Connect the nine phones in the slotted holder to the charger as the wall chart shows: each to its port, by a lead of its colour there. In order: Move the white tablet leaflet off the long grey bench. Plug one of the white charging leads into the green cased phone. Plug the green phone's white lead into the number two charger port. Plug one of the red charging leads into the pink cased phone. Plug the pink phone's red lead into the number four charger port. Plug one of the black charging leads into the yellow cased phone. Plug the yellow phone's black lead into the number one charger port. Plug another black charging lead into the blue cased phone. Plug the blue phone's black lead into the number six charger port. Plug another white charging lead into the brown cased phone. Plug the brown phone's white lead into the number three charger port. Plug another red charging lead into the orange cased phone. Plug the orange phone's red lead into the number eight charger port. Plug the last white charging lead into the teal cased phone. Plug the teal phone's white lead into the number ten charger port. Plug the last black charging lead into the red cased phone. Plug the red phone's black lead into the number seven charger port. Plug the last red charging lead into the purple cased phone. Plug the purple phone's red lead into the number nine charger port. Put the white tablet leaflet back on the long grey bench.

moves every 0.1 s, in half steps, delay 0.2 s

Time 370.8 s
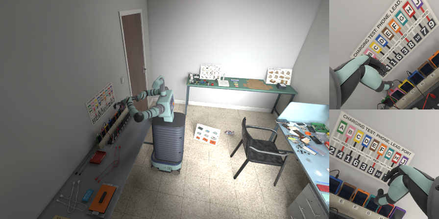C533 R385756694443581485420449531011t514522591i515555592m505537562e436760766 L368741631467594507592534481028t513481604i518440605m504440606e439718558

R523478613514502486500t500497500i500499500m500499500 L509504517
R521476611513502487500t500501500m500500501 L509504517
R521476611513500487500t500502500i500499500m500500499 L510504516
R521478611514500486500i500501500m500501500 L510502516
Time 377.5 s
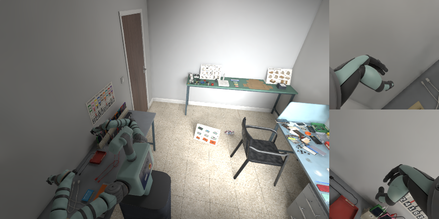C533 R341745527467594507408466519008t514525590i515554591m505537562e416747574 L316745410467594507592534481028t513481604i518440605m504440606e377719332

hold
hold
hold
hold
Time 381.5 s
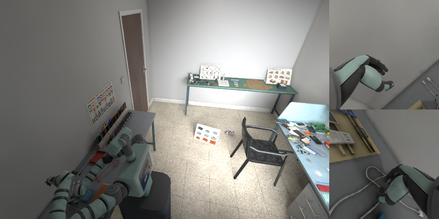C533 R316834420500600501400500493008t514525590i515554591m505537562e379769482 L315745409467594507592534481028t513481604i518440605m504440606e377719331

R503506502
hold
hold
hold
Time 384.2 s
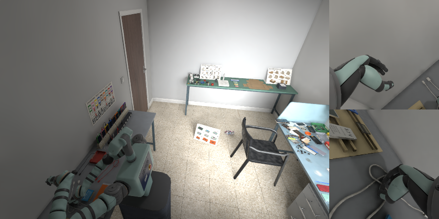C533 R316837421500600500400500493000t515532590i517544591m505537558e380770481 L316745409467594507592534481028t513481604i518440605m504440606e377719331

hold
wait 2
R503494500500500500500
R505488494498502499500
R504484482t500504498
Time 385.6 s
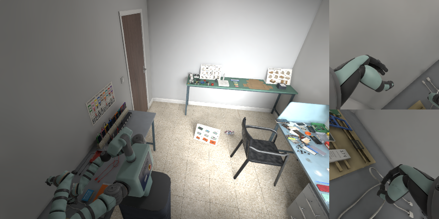C533 R313819419495600496400495497000t515532591i517544592m505537555e374759489 L315745409467594507592534481028t513481604i518440605m504440606e377719331

R484434559490508513500
R483436563490508513500
R482440565492508514500
R482442565490508513500e500478561
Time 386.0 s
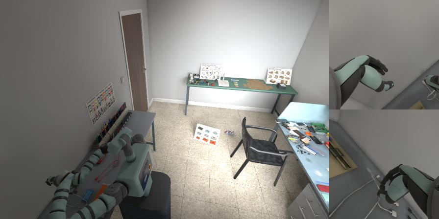C533 R309805431485598489401485503000t515532591i517544592m505537555e371754505 L316745409467594507592534481028t513481604i518440605m504440606e377719331

R480444563490508513500e504476559
R480444563490508513500
R479446565490508513500
R479448568491506511500
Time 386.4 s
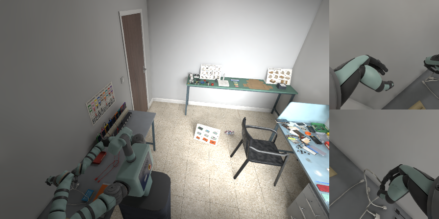C533 R304792445474595483404476510000t515532591i517544592m505537555e372750519 L315745409467594507592534481028t513481604i518440605m504440606e377719331

R478448569493506509500
R476450568493508512500
R476452568493508512500e515482545
R478452569491506511500e516480544
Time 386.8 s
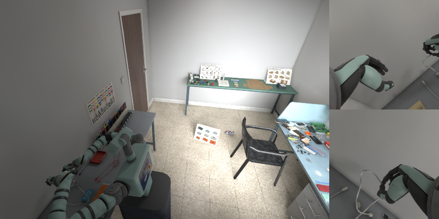C533 R299782458466592479406469516000t515532591i517544592m505537555e374747528 L316745409467594507592534481028t513481604i518440605m504440606e377719331

R478450567491506511500
R484446556493506509500
R488440541495504506500
R494432523
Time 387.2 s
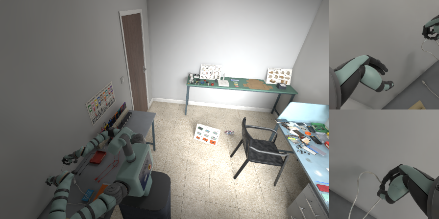C533 R293770474456586475411462524000t515532591i517544592m505537555e379742540 L316745409467594507592534481028t513481604i518440605m504440606e377719331

R499430507
R502424501e499456494
R503416502e499450492
R504412501e499454489
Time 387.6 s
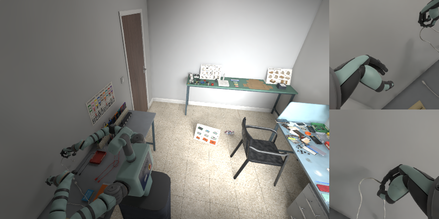C533 R291756478455585474412461526000t515532591i517544592m505537555e380734541 L316745409467594507592534481028t513481604i518440605m504440606e377719331

R503412500e500456487
R502412501e501456486
R503412502
R503412502
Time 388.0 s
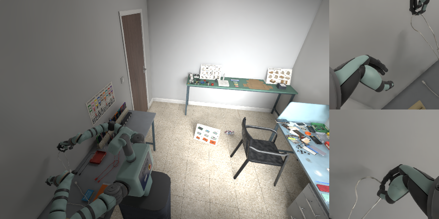C533 R291737478455585474412461526000t515532591i517544592m505537555e380724539 L316745409467594507592534481028t513481604i518440605m504440606e377719331

R504416501
R504432501
R503450502
R503472502
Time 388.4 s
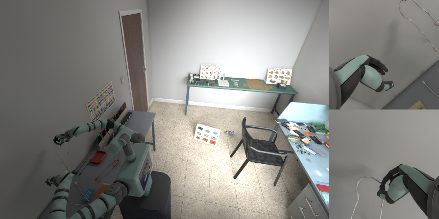C533 R291721478455585474412461525000t515532591i517544592m505537555e381717536 L316745409467594507592534481028t513481604i518440605m504440606e377719331

hold
hold
hold
hold
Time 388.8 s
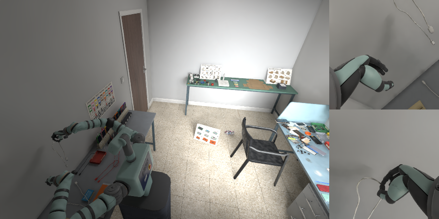C533 R291714478455585474412461526000t515532591i517544592m505537555e381714534 L315745409467594507592534481028t513481604i518440605m504440606e377719331

hold
hold
hold
hold
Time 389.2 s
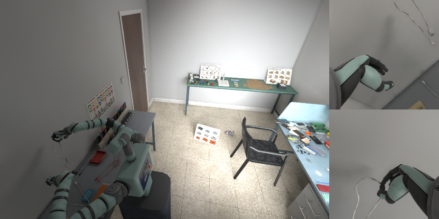C533 R291714478455585474412461526000t515532591i517544592m505537555e381714534 L316745409467594507592534481028t513481604i518440605m504440606e377719331

hold
hold
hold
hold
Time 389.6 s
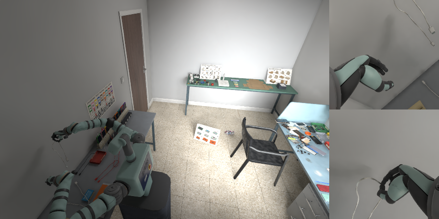C533 R291715479455585474412461526000t515532591i517544592m505537555e381714534 L316745409467594507592534481028t513481604i518440605m504440606e377719331

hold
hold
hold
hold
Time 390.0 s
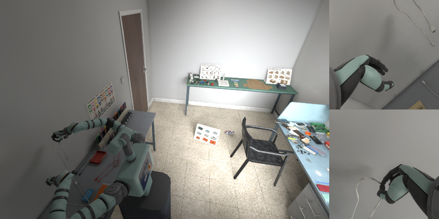C533 R291715479455585474412461526000t515532591i517544592m505537555e381714534 L316745409467594507592534481028t513481604i518440605m504440606e377719331

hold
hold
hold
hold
